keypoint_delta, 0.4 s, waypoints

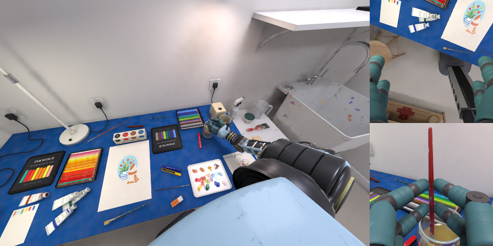R 162 586 519, -67 0 74, 74 0 67, 3, tips 19 -10 131, 19 9 131, -19 10 131, -19 -10 131. L -503 207 79, 0 100 0, 83 0 56, 112, tips 19 66 131, 19 -66 131, -19 -66 131, -19 66 131. Base. Head -34 49. Camera 732, 0 75 66, 100 0 0

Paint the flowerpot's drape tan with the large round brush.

R517500511503501504496501498t500503499i500495498m500496499r500505499 L500500500500500501500500501 B500500500
